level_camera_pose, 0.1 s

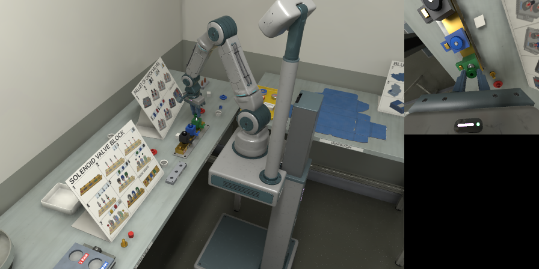R -17 1026 1550, 12 99 12, -73 0 69, 25. Base. Camera 1148, 1 60 80, 100 -1 0
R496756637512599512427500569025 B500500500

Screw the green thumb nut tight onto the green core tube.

R496758637512599512427500569013
